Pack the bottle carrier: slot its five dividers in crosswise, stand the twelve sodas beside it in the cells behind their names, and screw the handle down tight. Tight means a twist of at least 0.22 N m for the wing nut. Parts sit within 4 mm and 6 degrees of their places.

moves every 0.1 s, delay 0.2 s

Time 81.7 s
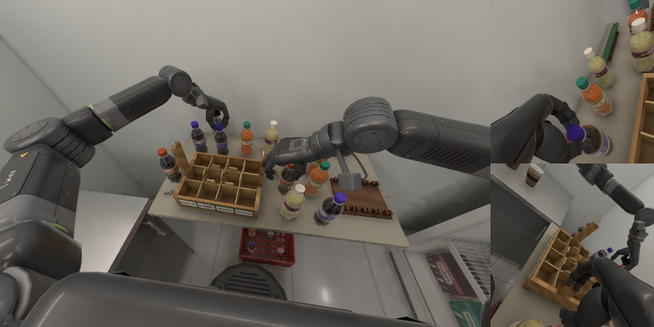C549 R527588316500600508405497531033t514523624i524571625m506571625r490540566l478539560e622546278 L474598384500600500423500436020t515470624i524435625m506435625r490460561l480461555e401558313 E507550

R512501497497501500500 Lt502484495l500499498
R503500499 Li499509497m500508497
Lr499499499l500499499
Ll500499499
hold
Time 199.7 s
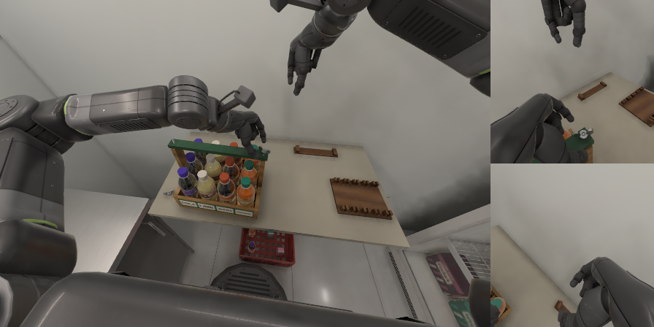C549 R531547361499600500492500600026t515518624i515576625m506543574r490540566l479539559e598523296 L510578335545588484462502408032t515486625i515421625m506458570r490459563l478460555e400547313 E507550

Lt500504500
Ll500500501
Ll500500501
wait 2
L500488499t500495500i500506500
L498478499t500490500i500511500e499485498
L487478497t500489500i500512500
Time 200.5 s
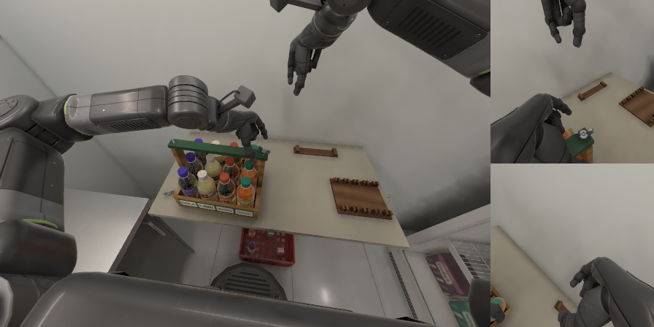C549 R531547361499600500492500600026t515518624i515576625m506543574r490540566l479539559e598523296 L510578335545588484462502408057t515502625i515404625m506457574r490460566l479461559e400547313 E507550

L474486495t500490500i500512500
L459492493t500490500i500512500
L448496493t500490500i500512500
L442500493t500491500i500512500
L440503493t500491500i500512500
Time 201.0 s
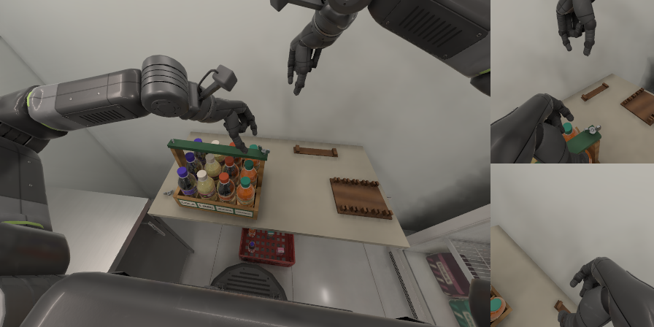C549 R531547360499600500492500600026t515518624i515576625m506543574r490540566l479539559e598523296 L500570333545588484462502407034t515488625i515421626m506457574r490460566l479461559e391543306 E507550

L440505491t500490500i500506500
L440506490t500489500i500506500
L442508490t500498499i500505499
L443512492t500494498i501510498m500500498r500500498l500499499
L445518494500498502500t500496500i500501500m499500500r499500500l500500501
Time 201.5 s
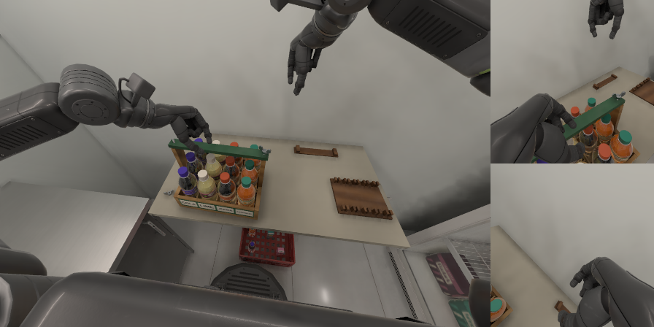C549 R532547361499600500492500600026t515518624i515576625m506543574r490540566l479539559e598523296 L471572330545588484462503407013t515474625i515435626m506457574r490460566l479461559e371548279 E507550

L448524495500494503500t500496500i500501500m499500500l500499500
L453532497501490505500t499502501i499496501m500500501r500500501l500500501
L457538501501487507500t499500500i500499500e497500463
L462544504501486507500t500499500i500498500e499500474
L466547505501485507500i500499500e499500482
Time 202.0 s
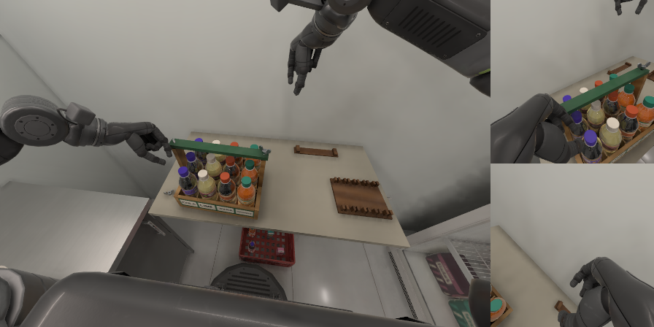C549 R532547361499600500492500600026t515518624i515576625m506543574r490540566l479539559e599523296 L443583328543589488469502405005t515469624i516440625m506457574r490460566l478461559e364548251 E507550

L474550505501485508500
L482553504500485508500
L489556501500486507500
L492554498500486506500
L496545498500488506500
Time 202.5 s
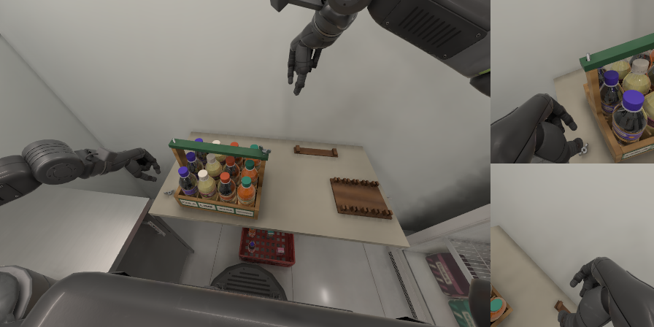C549 R532547361499600500492500600026t515518624i515576625m506543574r490540566l479539559e599523296 L427608331534594498494500400005t515468624i516439625m506456574r490460566l478461560e364548244 E507550

L499533499500491505500
L501518500500495503500
L501506499
L501500499
hold
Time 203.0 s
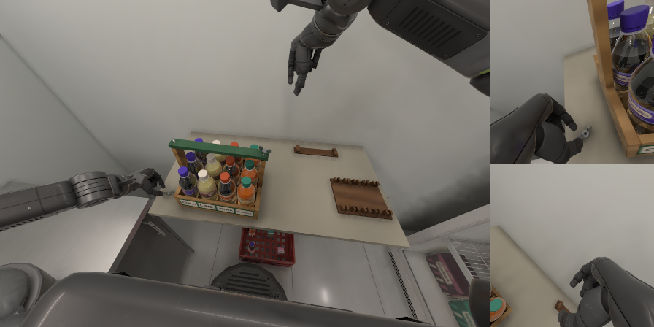C549 R532547361499600500492500600026t515518624i515576625m506543574r490540566l479539559e599523296 L424628331526597503511500401005t515468624i516439625m506456574r490460566l478461560e364550252 E507550

hold
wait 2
L502498501
hold
L501499500
hold
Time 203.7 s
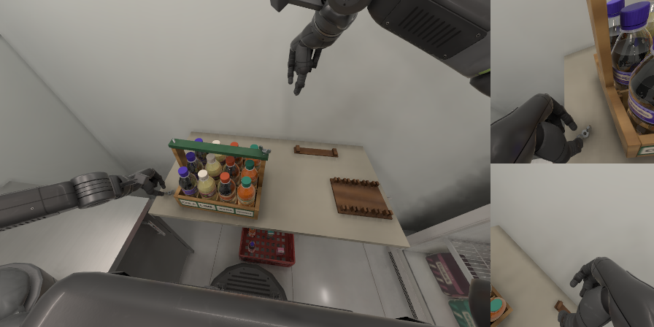C549 R532547361499600500492500600026t515518624i515576625m506543574r490540566l479539559e599523296 L424628331526597503512500401005t515468624i516439625m506456574r490460566l478461560e364550252 E507550

hold
L501506499
L501512500
L501514500500501500500
L501511500t500498500i500502500
L501507500t500496500i500504500
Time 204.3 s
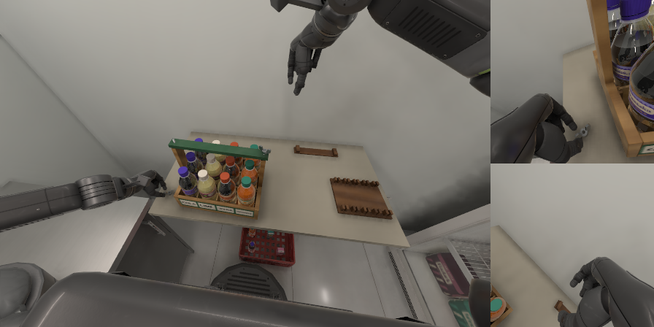C549 R532547361499600500492500600026t515518624i515576625m506543574r490540566l479539559e599523296 L424632331526597503512500401005t515468624i516439625m506456574r490460566l478461560e364551254 E507550

Lt500496500
Lt500496500i500504500
L501499499t500496500i501504500
Lt500496500i501504500
Lt500496500i501505500
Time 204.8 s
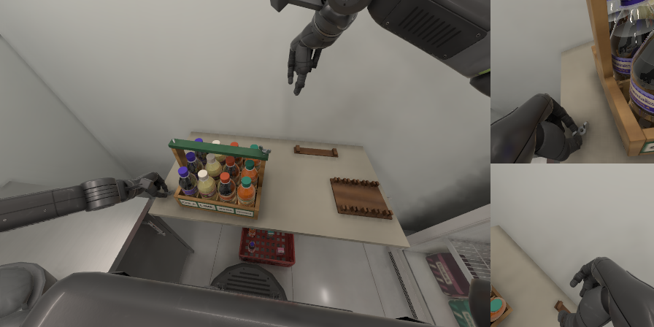C549 R532547361499600500492500600026t515518624i515576625m506543574r490540566l479539559e599523296 L424635331526597503511500401000t515463624i516443625m506457574r490460566l478461560e364552256 E507550

Lt500498499i500502499
L502496499t501494497i501506497m500500498r500500498l501500499
L502492499500501500500t501490496i501509496m500500497r500500497l501500497
L501486500500504500500t501491497m500500497
L500482501500508500500m500500497r500500497l501500497
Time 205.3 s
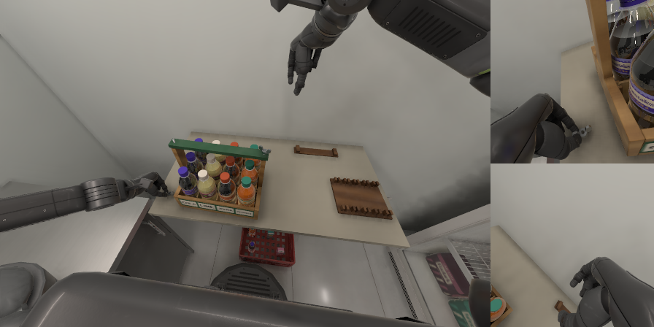C549 R532547361499600500492500600026t515518624i515576625m506543574r490540566l479539559e599523296 L424634331526597502511500401000t515461624i517446625m506456573r490460565l479461559e364552256 E507550

L500477501500512500500m500500497r500500497l501500497
L500471502500516500500m500500497
L502467502500519500500m500500497r500500497l500500498
L503467502501520500500m500500497l500500498
L504467502500520500500
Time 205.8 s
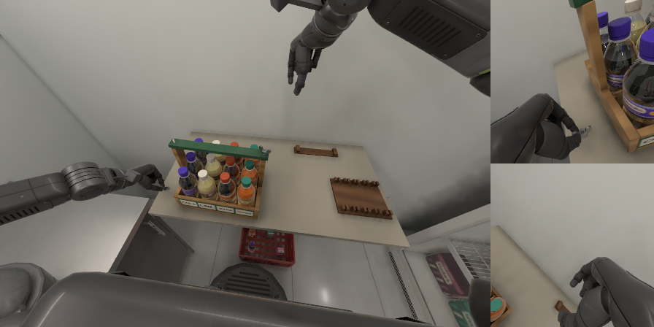C549 R532547361499600500492500600026t515518624i515576625m506543574r490540566l479539559e599523296 L424625332526597498495499400000t515460624i516446625m506456569r490460561l479461555e364549251 E507550

L505467504500520500500m500500497r500499498l500499498
L507467505500520499500
L507467505500520499500
L507466505500520500500m500499498r499499499l500499499
L506466505500520500500
